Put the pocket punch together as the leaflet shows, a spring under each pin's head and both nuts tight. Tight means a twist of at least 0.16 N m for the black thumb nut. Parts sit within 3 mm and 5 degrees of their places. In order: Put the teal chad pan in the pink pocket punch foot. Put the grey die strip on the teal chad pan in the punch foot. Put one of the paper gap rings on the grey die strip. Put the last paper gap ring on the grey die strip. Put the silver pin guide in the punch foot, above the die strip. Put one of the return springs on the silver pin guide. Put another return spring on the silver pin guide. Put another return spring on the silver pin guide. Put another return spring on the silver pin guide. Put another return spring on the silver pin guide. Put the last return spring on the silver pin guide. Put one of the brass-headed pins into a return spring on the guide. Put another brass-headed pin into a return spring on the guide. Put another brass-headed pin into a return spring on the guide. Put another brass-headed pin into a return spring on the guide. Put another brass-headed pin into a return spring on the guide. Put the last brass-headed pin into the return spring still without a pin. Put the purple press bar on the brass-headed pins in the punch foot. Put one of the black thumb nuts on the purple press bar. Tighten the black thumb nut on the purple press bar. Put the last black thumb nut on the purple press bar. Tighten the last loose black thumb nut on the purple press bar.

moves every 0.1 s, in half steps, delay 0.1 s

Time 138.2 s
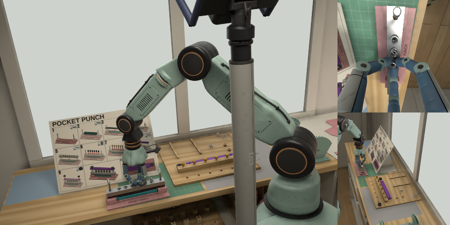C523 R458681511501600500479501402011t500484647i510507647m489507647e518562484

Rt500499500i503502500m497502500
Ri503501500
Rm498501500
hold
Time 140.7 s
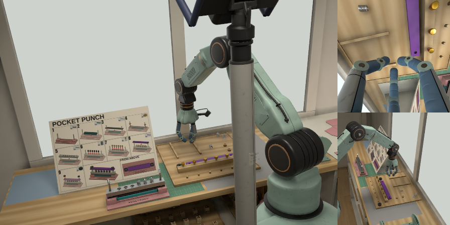C523 R513674579500600500453500412019t500482647i515509646m485509647e547564515

R569506580500508500500
R567506579500508500500
R566506581502510501500
R564504580503510499500
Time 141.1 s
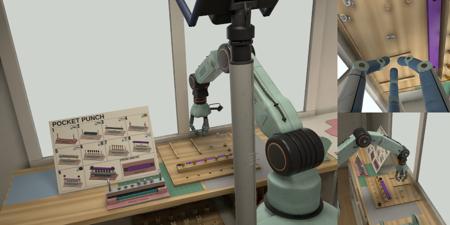C523 R528675597500600500447500415019t500482647i515509646m485509647e554572525

R564506580501508498500
R561510579500508500500
R554520569502508501500
R543530554503508499500
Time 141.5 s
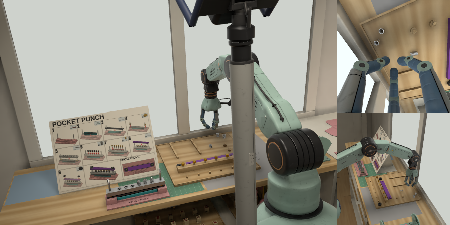C523 R542676614500600499441500419019t500482647i515509646m485509647e561586534

R529536534503506499500
R514538514502504501500
R505528504
R502512501
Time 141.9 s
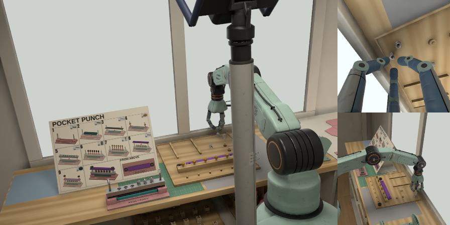C523 R549684622500600500437500422019t500482647i515509646m485509647e564598540

hold
hold
hold
R497510501
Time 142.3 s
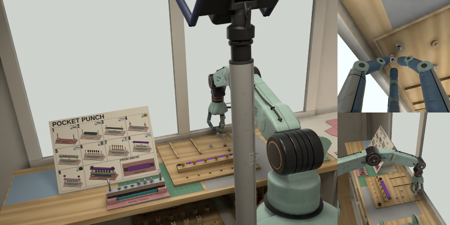C523 R550685622500600501437500422019t500482647i515509646m485509647e564598540

R497528503498500499500
R498534504
R499526502
R500514500
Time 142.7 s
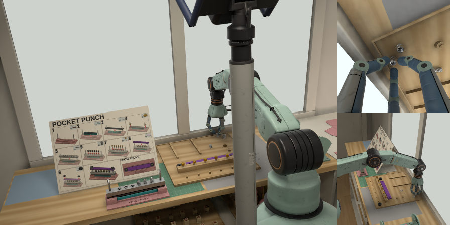C523 R549690623500600500437500422019t500482647i515509646m485509647e564603541

R500508500
R500502500
hold
hold
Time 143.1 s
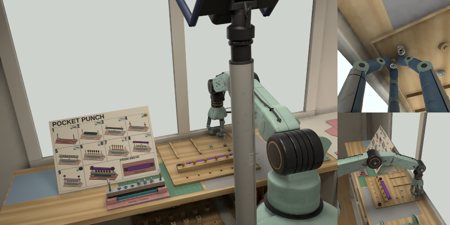C523 R549692623500600500437500422019t500482647i515509646m485509647e564604541

Rt500505500i496498500m504497500
hold
Rt500505500i496498500m504497500
Rt500505500i496497500m505497500
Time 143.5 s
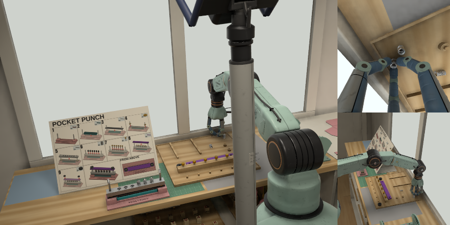C523 R549692623500600500437500422012t500486647i512507647m488507647e564604541

Rt500502499i498498499m503499499
Rt500505497i494496496m507496496
Rt500507496i492495495m509495494
Rm508495495
Rm507495496
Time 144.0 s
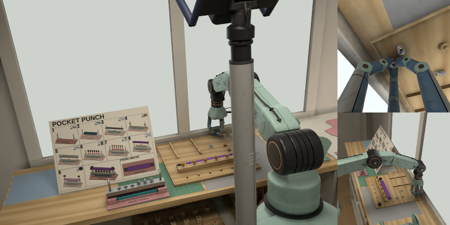C523 R549692623500600500437500422009t500487647i511506646m490506647e564604541

hold
hold
R497478497
R492458488
R469458464500498500500
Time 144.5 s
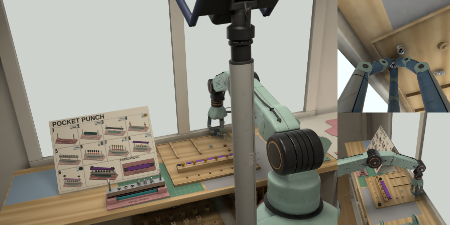C523 R549690623500600500437500422009t500487647i511506646m490506646e564602541

R447468439500496500500
R436478424500496500500
R433486416500496500500
R431490416498494499500
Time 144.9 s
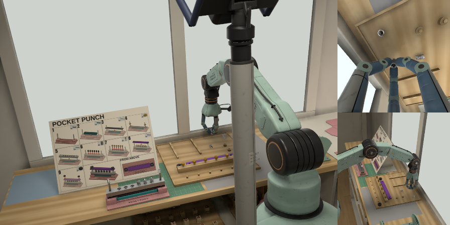C523 R539683611500600501439501421009t500487647i511506646m490506646e559585534

R431490416498494499500
R431490416
R433490416499496502500
R432490418497494501500
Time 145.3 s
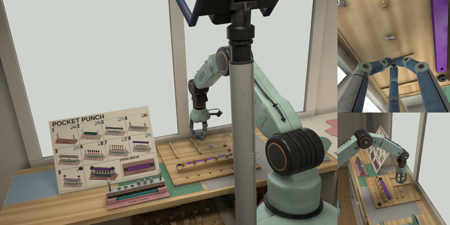C523 R524681593501600501442501419009t500487647i511506646m490506646e551572524

R430490417498496499500
R430490417500496500500
R431488416
R431486416497496501500
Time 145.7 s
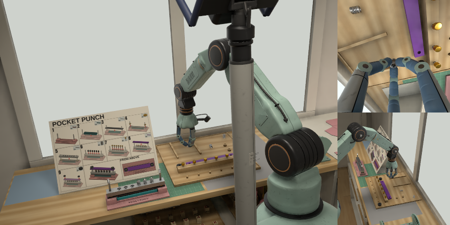C523 R508679575501600501445501417009t500487647i511506646m490506646e544565514

R431486416497494501500
R432488418498494499500
R435492422498496499500
R433492421499496502500m506495496
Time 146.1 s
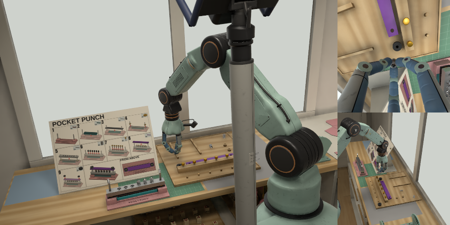C523 R493676556501600501448501415009t500487647i511506646m490506646e537560504

R433490416499496502500
R430486417500496500500
R430486417498494499500
R431488420497494501500
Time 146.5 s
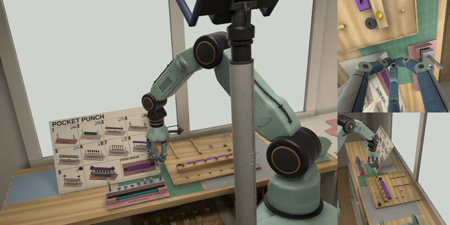C523 R477673538501600501450501413009t500487647i511506646m489506646e531557495

R431490420
R434492423500496500500
R437496427500496500500
R446510437497496501500
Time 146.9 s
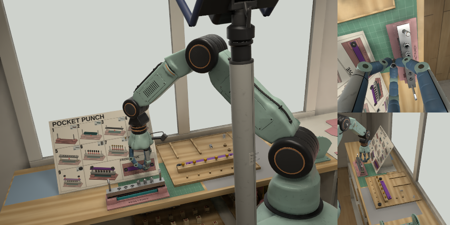C523 R462671521501600501453501411009t500487647i511507646m489506646e524558486

R459524451
R477530471499498502500
R488530487
R496520494
